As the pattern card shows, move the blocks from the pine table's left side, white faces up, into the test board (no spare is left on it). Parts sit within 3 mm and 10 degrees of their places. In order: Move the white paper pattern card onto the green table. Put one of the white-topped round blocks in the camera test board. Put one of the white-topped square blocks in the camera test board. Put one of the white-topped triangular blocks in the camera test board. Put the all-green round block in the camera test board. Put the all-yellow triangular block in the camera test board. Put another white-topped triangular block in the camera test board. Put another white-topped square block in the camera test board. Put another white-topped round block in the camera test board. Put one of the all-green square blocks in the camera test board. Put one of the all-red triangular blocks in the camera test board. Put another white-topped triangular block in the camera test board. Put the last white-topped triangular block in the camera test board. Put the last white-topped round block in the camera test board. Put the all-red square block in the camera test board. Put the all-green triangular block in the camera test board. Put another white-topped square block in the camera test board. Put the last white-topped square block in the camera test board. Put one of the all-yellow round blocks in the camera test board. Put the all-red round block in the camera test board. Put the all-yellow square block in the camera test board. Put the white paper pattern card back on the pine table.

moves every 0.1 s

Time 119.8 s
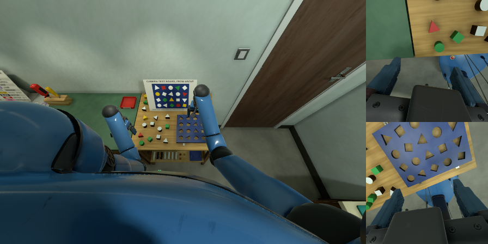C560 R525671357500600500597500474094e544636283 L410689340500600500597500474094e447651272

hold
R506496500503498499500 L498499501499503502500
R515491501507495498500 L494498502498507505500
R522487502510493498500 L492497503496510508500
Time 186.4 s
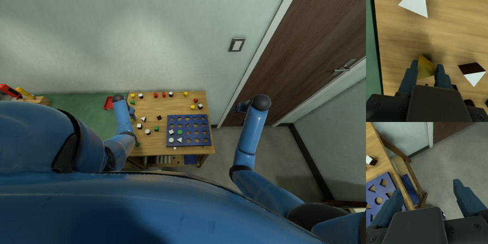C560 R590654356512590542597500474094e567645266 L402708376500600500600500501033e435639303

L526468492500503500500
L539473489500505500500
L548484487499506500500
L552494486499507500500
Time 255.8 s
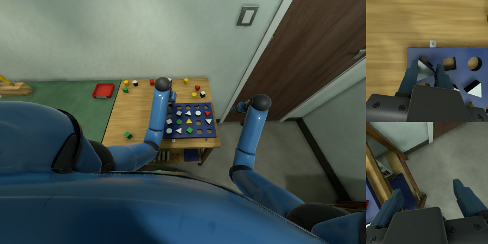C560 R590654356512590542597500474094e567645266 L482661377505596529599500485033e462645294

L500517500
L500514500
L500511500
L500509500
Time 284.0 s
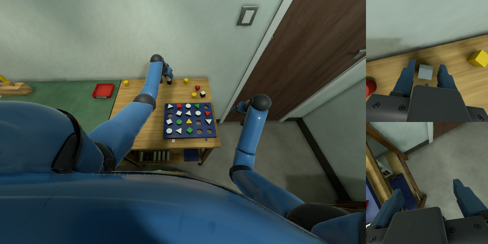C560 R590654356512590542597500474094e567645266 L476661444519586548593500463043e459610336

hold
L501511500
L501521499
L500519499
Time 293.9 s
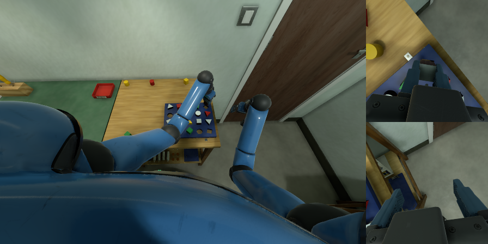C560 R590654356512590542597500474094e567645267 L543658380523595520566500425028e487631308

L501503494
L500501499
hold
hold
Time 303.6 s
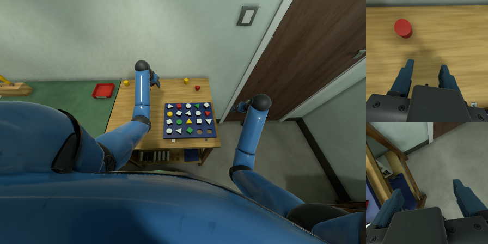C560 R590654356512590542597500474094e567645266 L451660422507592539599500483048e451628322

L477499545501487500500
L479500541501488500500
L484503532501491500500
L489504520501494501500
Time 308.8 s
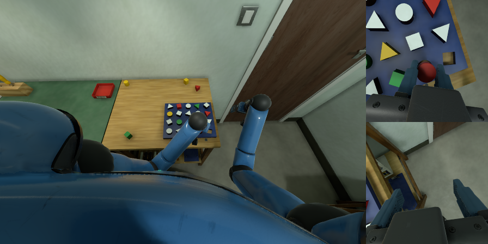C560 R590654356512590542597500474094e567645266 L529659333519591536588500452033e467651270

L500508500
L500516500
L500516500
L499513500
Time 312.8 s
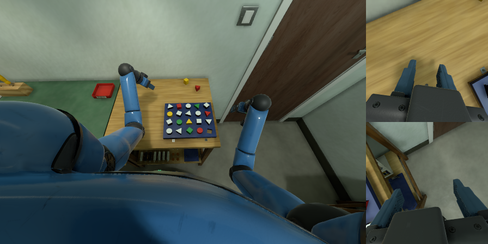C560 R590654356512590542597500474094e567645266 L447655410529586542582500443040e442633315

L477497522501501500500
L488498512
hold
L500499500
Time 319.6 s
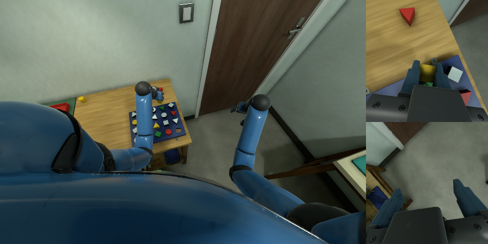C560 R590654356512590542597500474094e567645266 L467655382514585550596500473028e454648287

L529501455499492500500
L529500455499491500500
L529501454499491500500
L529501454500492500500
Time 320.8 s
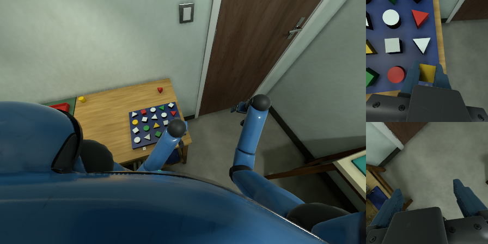C560 R590654356512590542597500474094e567645266 L496659336498586551600500503028e451652257

hold
L500508500
L500515500500500499500
L499516499
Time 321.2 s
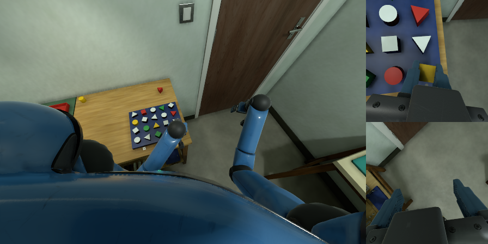C560 R590654356512590542597500474094e567645266 L496663336499586551600500503028e449652255

L499513499
L500511500
L500509500
L500506500
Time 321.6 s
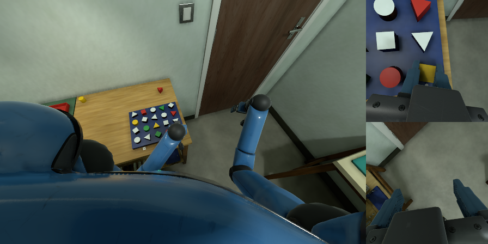C560 R590654356512590542597500474094e567645266 L495668336499586551600499503028e447652253

hold
hold
hold
L500501500499500500510
L500501500499500500507
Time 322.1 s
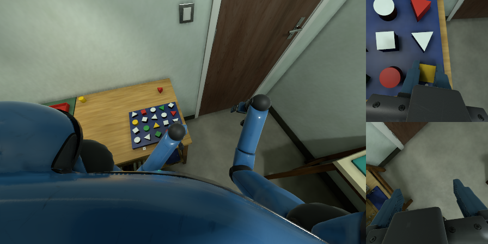C560 R590654356512590542597500474094e567645266 L495668336499586551600500503028e447652253

hold
hold
L500491500
L500475500
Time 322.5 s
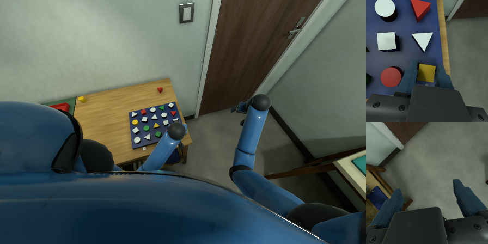C560 R590654356512590542597500474094e567645266 L495665336499586551600500503035e448652253

L493470506501499502500
L481479517501499506500
L469486525500499509500
L460488529500499511500
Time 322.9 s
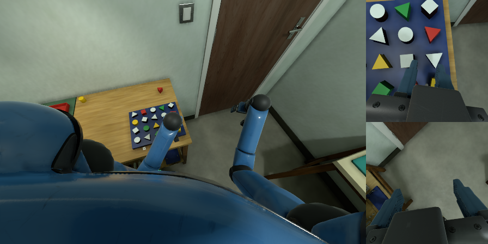C560 R590654356512590542597500474094e567645266 L485656344490585551599509504035e453652259

L455488529500499512500
L452488526499499513500
L450489523498498513540
L449490520497498512540
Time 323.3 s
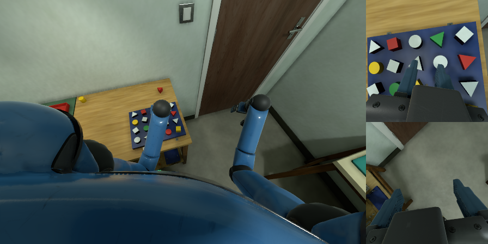C560 R590654356512590542597500474094e567645266 L464651355474583549596527505035e457652267

L448491516496498511540
L447491512495498511540
L446491509494499511539
L445491506494498511500
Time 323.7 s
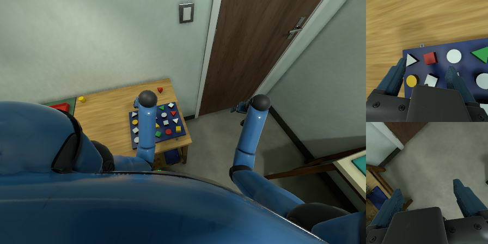C560 R590654356512590542597500474094e567645266 L443648360462582542591541504075e456651275

L445492502493498510500
L445492499492498510500
L445492495492498509500
L446492492492498508500
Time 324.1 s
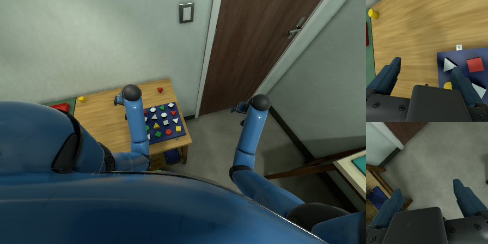C560 R590654356512590542597500474094e567645266 L416644359448580530584554500094e452650281

L446492489491497508500
L447491486490497507500
L448491482490498506500
L449491479490498506500
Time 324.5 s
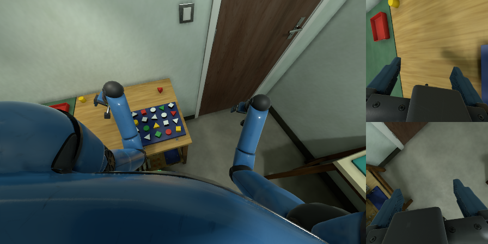C560 R590654356512590542597500474094e567645266 L392640352440578517578562494094e446648286

L450492477490497505500
L452491474489497504500
L454491471489498504500
L455491469489498503500
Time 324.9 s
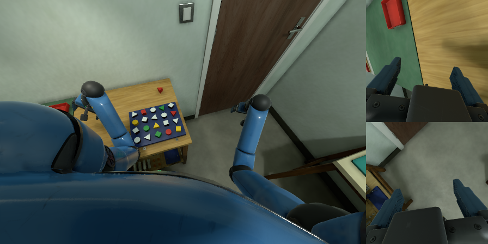C560 R590654356512590542597500474094e567645266 L371636341435576502575564486094e438646288

L457491466489497502500
L459491464489497502500
L461491462489497501500
L463490460488497500500
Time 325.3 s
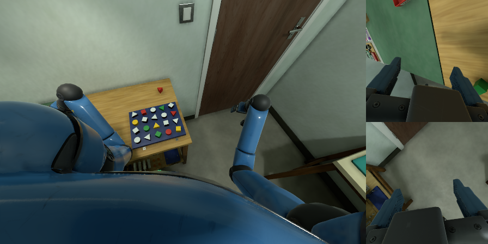C560 R590654356512590542597500474094e567645266 L355633327434575488575563480094e430644289

L466491458488497499500
L468491457489497499500
L470491455489497498500
L472491453489497498500
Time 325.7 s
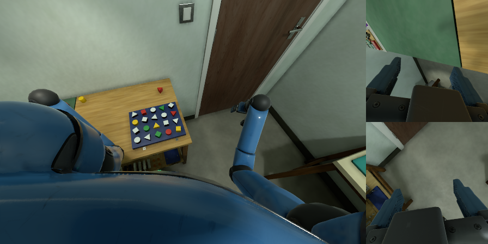C560 R590654356512590542597500474094e567645266 L339628305438573471578556472094e421642287

L475492451490496497500
L478492451490496496500
L480492450490497496500
L483493449490497495500
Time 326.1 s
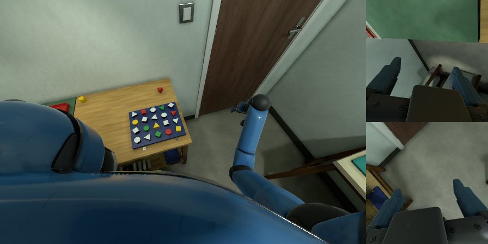C560 R590654356512590542597500474094e567645266 L329625282444571457583546468094e413640282

L486493447490496495500
L488494447491496494500
L491494447491497493500
L494495446492497493500
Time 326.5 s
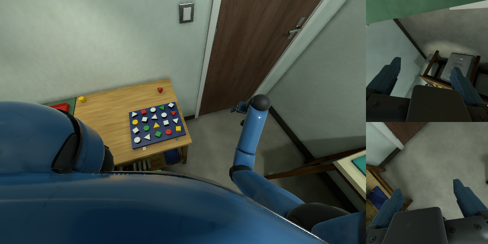C560 R590654356512590542597500474094e567645266 L324623261453569445588534467094e406638275

L496496451493497494500
L498497460494497495500
L500498474496498496500
L500499489
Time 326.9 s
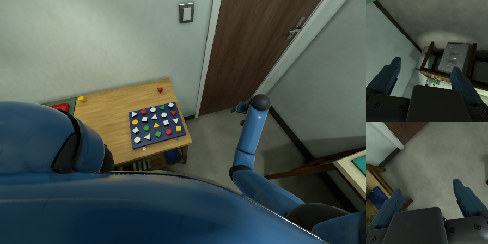C560 R590654356512590542597500474094e567645267 L323622243461568438592523468094e403637269

hold
hold
hold
hold
R501500499
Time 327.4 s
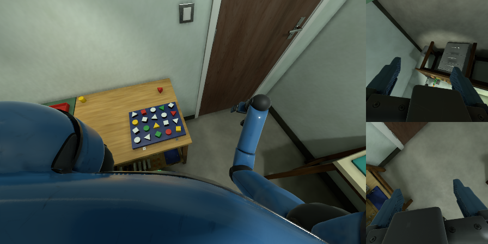C560 R590654356512590542597500474094e567645266 L323622243461568438592523468094e403637269

R502500499 B500500501
R503500499500501500500 B500500502
R505499498 B499501504
R506499497500501500500 B499502505
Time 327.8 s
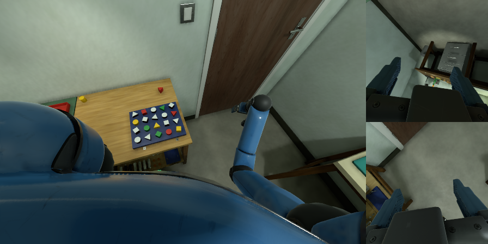C560 R592654355512590542596500473094e567645266 L323622243461568438592523468094e403636269

R507499496500501500500 B499502506
R509500495500502500500 B498502508
R511500495500502500500 B498502509
R512500494500502500500 B498502510
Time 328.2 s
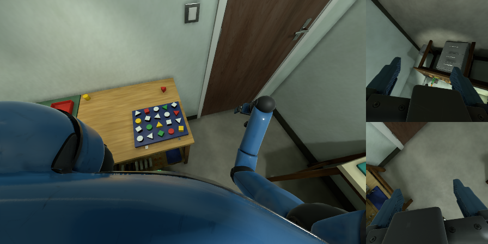C560 R596654353513590541596500471094e568645265 L323622243461568438592523468094e403636269

R514500493500502500500 B498502512
R515500493500503500500 B498503513
R515499492500503500500 B498504513
R517500491500503500500 B497504514
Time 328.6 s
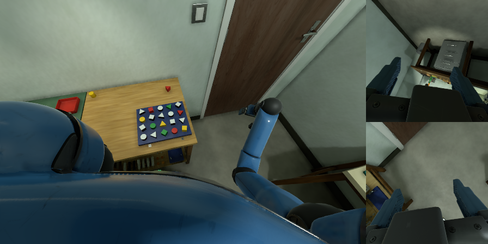C560 R602654350514590541594500467094e570646264 L323622243461568438592523468094e403637269

R518500490500503500500 B497504516
R519500489500503500500 B497504517
R520500488500504499500 B497504518
R521500488500504499500 B497504519
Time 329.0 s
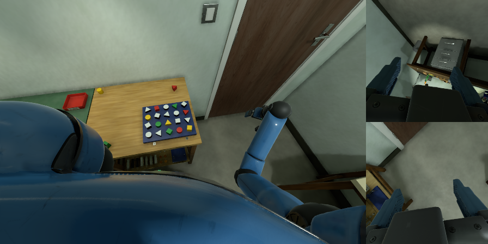C560 R611654345517590540593500462094e572646262 L323622243461568438592523468094e403637269

R521499487500504500500 B496505519
R522499486500504500500 B496505520
R522499485500504500500 B496505521
R523500484500505500500 B496505521
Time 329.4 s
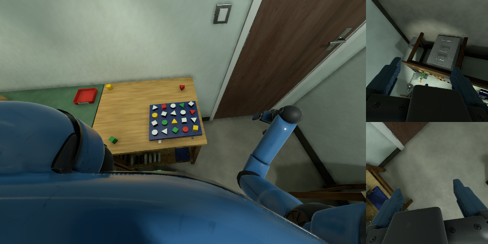C560 R621654339519590539590500457094e575646260 L323622243461568438592523468094e403637269

R524500483500505500500 B496505522
R524500482500504500500 B496505523
R523500482499504500500 B496506523
R523500481499505500500 B496506523
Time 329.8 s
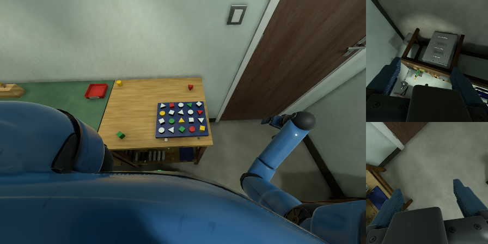C560 R631654331521590538587500451094e578646257 L323622243461568438592523468094e403637269

R523500481500505499500 B496505524
R524500480500505499500 B495505524
R524500479500505500500 L501499500 B495506524
R523500478500505500500 B496506524
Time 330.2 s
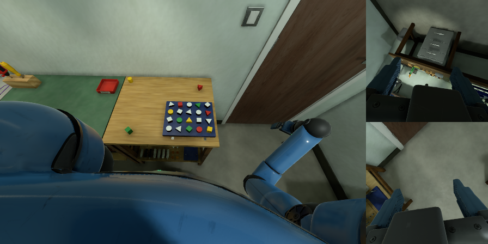C560 R641654323524590536583500445094e580647255 L323622243461568438592523468094e402636268

R522499478500505500500 B496506524
R522500479500505500500 B496506524
R522500478499505500500 B496506523
R521499477499505500500 B495506523
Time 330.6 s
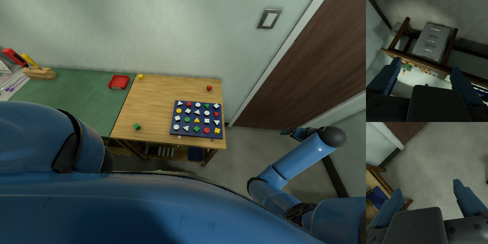C560 R652654312527590534578500438094e584646252 L323622243461568438592523468094e403636269

R520499477500505500500 B495505524
R519499477500505499500 B496505524
R519500478500505499500 B496505522
R518501479500505500500 B496506522
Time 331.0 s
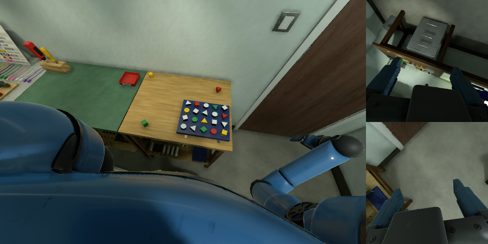C560 R660654302530590532574500432094e586646249 L323622243461568438592523468094e403637269

R517500478500504500500 B496505522
R516499478500504500500 B496505521
R515500478500504500500 B496505520
R515500479499504500500 B497505519
